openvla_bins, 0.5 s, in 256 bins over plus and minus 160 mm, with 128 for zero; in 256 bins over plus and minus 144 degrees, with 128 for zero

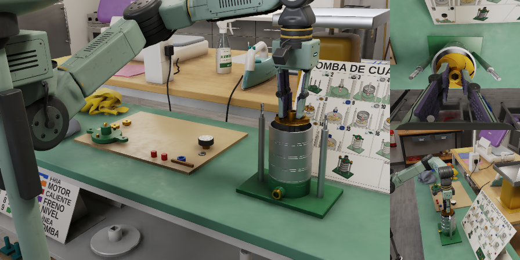R 212 -47 899, 4 93 36, 81 18 -56, 21. Base. Camera 495, -4 -93 -36

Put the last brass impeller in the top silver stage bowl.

129 139 132 128 128 128 32 128 128 128
